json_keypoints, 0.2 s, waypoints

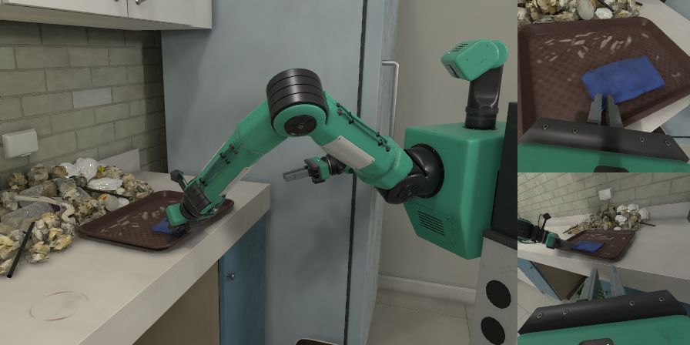R 473 322 104, 27 94 -23, 96 -27 0, 20. L 398 706 24, 75 14 -64, 19 -98 1, 8. Camera -737 995 481, 87 -41 -25, -43 -90 0
{"right": {"points": [441.0, 209.4, 131.7, 453.8, 327.2, 104.5, 492.3, 316.3, 104.5]}, "left": {"points": [307.7, 689.4, 101.6, 400.7, 692.3, 24.5, 395.3, 720.2, 24.3]}}

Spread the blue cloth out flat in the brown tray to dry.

{"right": {"points": [441.1, 209.8, 131.4, 453.9, 327.7, 104.2, 492.4, 316.7, 104.2]}, "left": {"points": [308.4, 689.3, 100.3, 401.0, 693.8, 23.1, 396.2, 718.8, 23.0]}}
